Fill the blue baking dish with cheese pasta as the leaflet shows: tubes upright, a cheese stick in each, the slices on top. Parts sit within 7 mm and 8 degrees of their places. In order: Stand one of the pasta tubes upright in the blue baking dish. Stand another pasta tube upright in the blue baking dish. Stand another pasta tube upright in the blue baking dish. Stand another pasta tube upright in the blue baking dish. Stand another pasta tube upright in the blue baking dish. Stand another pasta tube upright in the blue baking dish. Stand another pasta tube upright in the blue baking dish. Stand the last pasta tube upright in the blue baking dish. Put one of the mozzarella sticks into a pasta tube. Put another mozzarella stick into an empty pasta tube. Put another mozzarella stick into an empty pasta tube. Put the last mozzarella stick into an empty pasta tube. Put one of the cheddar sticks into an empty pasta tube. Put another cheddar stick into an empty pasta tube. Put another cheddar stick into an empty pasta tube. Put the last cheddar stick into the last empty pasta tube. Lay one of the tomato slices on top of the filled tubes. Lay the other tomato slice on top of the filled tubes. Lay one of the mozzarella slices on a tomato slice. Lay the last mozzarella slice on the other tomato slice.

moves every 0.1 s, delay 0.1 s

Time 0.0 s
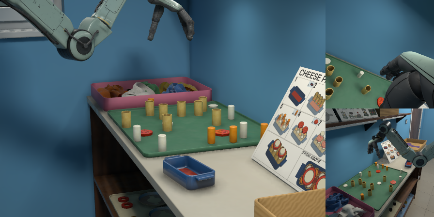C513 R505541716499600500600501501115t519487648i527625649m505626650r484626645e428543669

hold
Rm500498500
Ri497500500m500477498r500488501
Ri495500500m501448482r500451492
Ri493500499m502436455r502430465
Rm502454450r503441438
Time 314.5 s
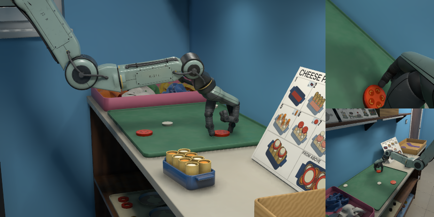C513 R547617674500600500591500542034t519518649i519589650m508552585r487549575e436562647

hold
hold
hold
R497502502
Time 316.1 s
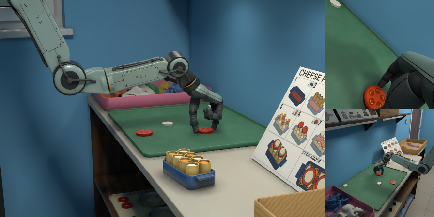C513 R534617684500600500588500547033t519518649i519590650m508552585r487549575e425566649

R487502510500499501500
R488502510500498501500
R488502510
R487502510500499500500
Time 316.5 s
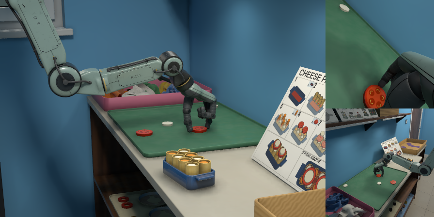C513 R528617688500600500587501549033t519518649i519590650m508552585r487549575e421568649

R487502510500498500500
R487501510
R488502509500499501500
R488502509500498501500
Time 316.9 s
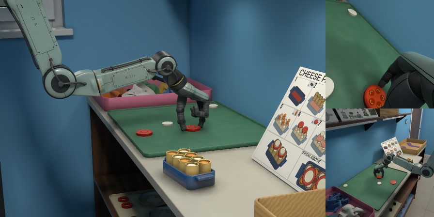C513 R523617692500600500586500550033t519518649i519590650m508552585r487549575e417569650

R488502510
R488502510500498500500
R487501510
R488501510
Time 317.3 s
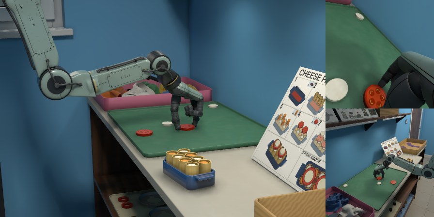C513 R518617696500600499585500553033t519518649i519590650m508552585r487549575e413570650

R490502508500499501500
R492501506
R494501505500499500500
R496502503
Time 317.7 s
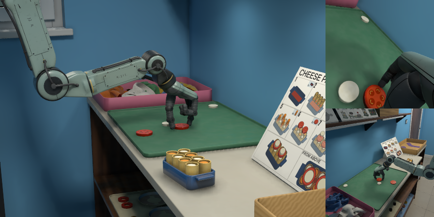C513 R514617699500600499584500554033t519518649i519590650m508552585r487549575e410571650

hold
hold
hold
R500493501
R497487503
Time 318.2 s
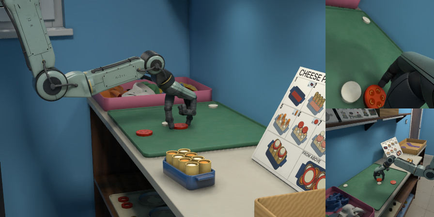C513 R513617700500600499584500554033t519518649i519590650m508552585r487549575e410571649

R484491514t501504500i500496500r500500499
R471500524t500503500i500497500
R475503521t500501500i500499500m500500505r500499505
R508499493t500504500i500496500r500499505
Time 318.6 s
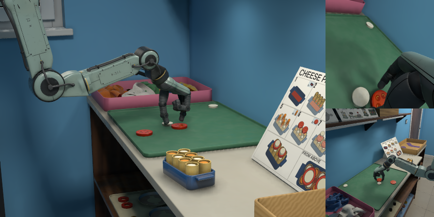C513 R506614705500600499584500554027t519522649i520586650m508552584r487549575e406572649

Rt500505500i501495500
Rt500505500i501495500
Rt500505500i501495500
Rt500505500i500495500
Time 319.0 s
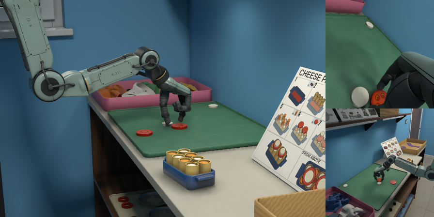C513 R508614703500600500584500554020t520527649i520581650m508552589r487548580e407571649

Rt500505500i500495500
Rt500505500i500495500
Rt500505500i501495500
Rt500505500i501495500
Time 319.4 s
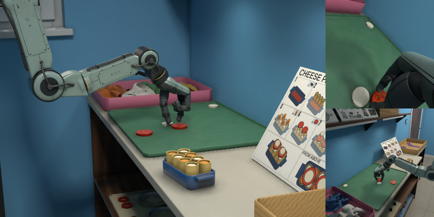C513 R508614704500600499584500554012t520533649i521575650m508552589r487548580e407571649

Rt500505500i501495500
Rt499505500i500495500
Rt499505500i500495500
Rt500506500i501495500
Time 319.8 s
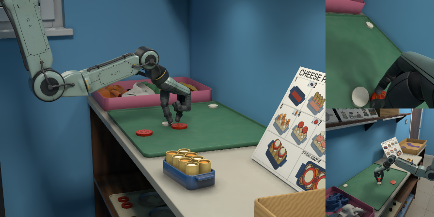C513 R508614704500600499584500554003t520539649i522569650m508552589r487548580e407571649

Rt501506500i501494500
Rt500499500i499505500
R500499500498500499500t500493500i498510500
R500499501496501498500t500489500i498514500
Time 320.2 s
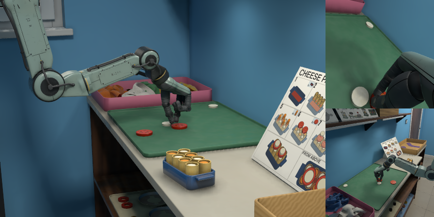C513 R508614704500600499584500554000t520545649i522564651m508552589r487548580e407571649

R500500501494501497500t500489500i498513500
R500500501493501496500t500489500i499512500
R500499501491502495500t500489500i499511500
R500499500489502494500t500489500i499511500
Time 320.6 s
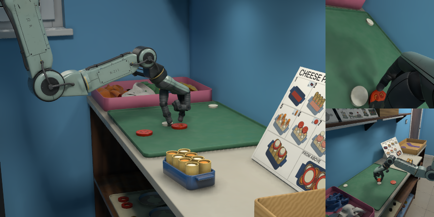C513 R508614703505599491585501553016t519531649i520581650m508552589r487548580e406571650

R501499500488502493500t500488500i499511500
R500500501488502493500t500488500i500511500
R500500501488502493500t500491500i500509500
R500500501488502494500i500505499
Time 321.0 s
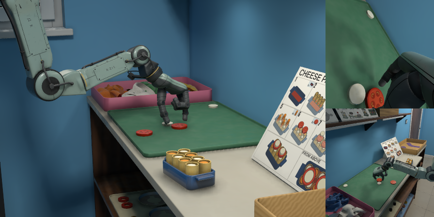C513 R509613703514595474587501550037t519517649i519595651m508552589r487548580e405571652

R500500501488502494500
R500501500488502493500
R501502500488502494500i500501500
R502502501487502495500
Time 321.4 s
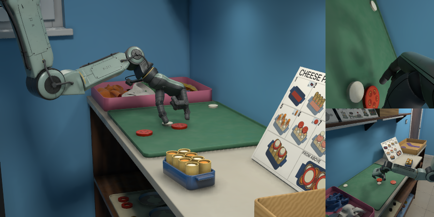C513 R509613702523587456589500546045t519512649i519600650m508552589r487548580e405571655

R502502501487502495500
R501503500487502494500
R501503500487502494500
R501502501488502495500
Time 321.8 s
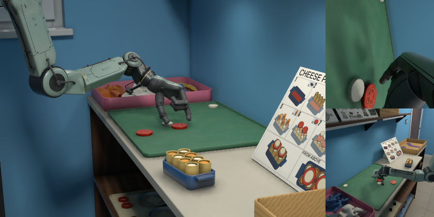C513 R510614702528574439590501543045t519512649i519601650m508552589r487548580e407570659

R501502501489502495500
R501502500490502496500
R501502499492501497500
R501502499493501497500
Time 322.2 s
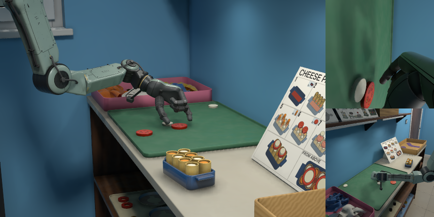C513 R511614702531561427592501540045t519512649i519601650m508552589r487548580e409569664

R500501500494501497500
R500501500495501498500
R501502500496501499500
R501501501498500499500
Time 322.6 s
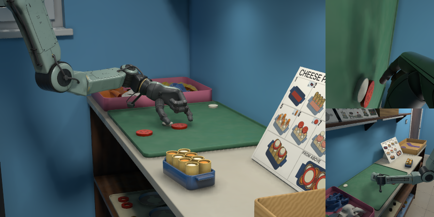C513 R511614701533552421592501539045t519512649i519601650m508552589r487548580e410568667

hold
hold
hold
R500501499
R501503499
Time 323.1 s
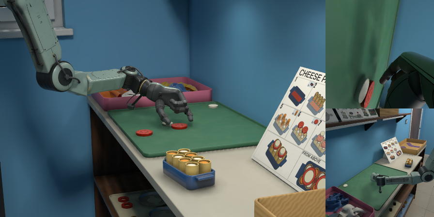C513 R511614701533550420592500539045t519512649i519601650m508552589r487548580e411568667

R501505499
R501505499
R500505500
hold
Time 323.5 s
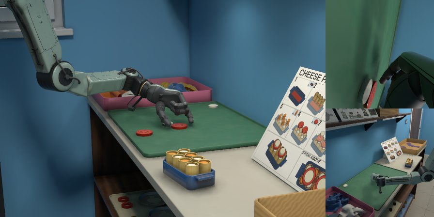C513 R512616701533550420592500539045t519512649i519601650m508552589r487548580e411568667

R500502500
hold
R500501500
R500501500
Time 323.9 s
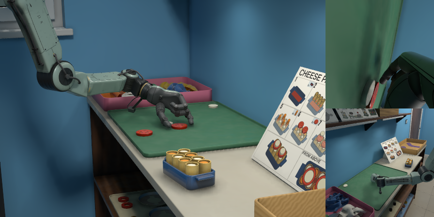C513 R512617701533550420592500539045t519512649i519601650m508552589r487548580e411568668

R500502500
hold
R500501500
R500501500
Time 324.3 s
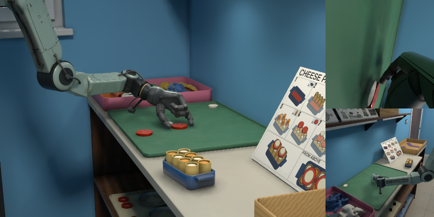C513 R512618701533550420592500539045t519512649i519601650m508552589r487548580e411567668

R500501500
R500501500
R499501500
R499501500
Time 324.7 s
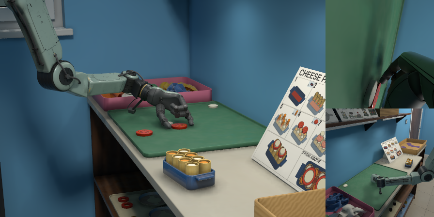C513 R512619701533550420592500539045t519512649i519601650m508552589r487548580e411567668

R500501500
R500502500
Rt501499499
R500500500
hold
Rt502500500i501500500
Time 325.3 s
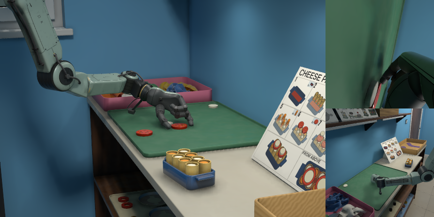C513 R511619701533550420592500539046t519511648i519601650m508552589r487548580e411567668

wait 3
Rt501503500i500497500
Rt501506500i500494500
hold
Rt500506500i500495500
Ri500495500
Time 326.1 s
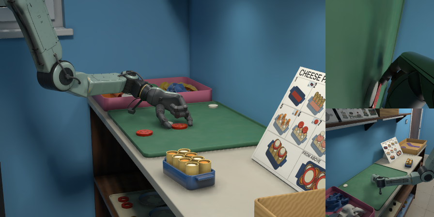C513 R511619701533550420592500539040t519515648i519597650m508552589r487548580e411567668

Rt500504500i500495500
Rt501504500i501495500
Rt501499500i501499500
Rt501503500i501496500m500500499r500500499
Rt501505500i501495500m500500496r500500496
R500501500t501506500i501494500
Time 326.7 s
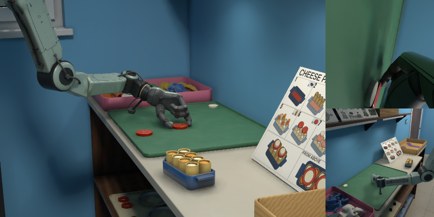C513 R511619701533550420592500539035t519518648i519593650m508552589r487548580e411567668

R500502499500500499500t501506500i501494500m500500496r500500496
R500502499500500498500i501493499m500500496r500500497
Rm500500496r500500497
R500503499m500500496r500501497
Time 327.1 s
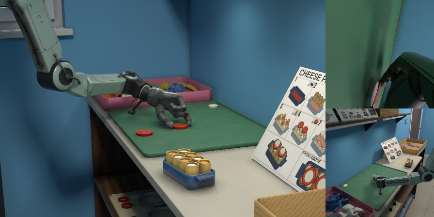C513 R511619701534550420592499539033t518520648i519592650m508552584r487549574e411567668

R500502499501500500500
R500502499t503506500m500501498r500501498
hold
R500503500
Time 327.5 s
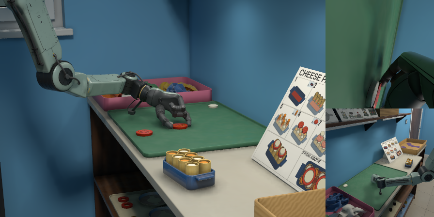C513 R511619701534550420592498538034t517519649i519592650m508553579r487550571e411568668

hold
R500503499500500500500
hold
Rt505506500r500501499
hold
R500500500
R500499499500500501500
R500499499499500502500
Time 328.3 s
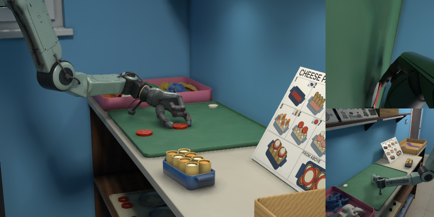C513 R511619701534550420592498538034t517519649i519591650m508553579r487551570e411567668

R500497499
R500495500
R500494500
R500495500
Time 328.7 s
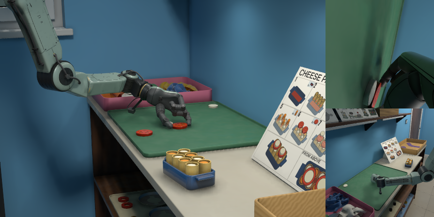C513 R511618701533550420592500538034t521519649i520591650m508553579r487551570e411568668

R500497500t499506499
hold
hold
hold
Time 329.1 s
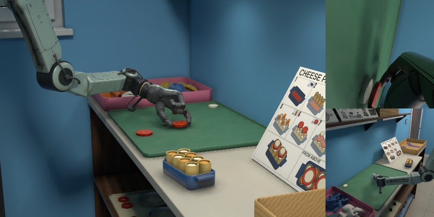C513 R511616701533550420592500538034t521519649i520591650m508553579r487551570e411568667

hold
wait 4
R501497496
R501494490
R501490484500501500500
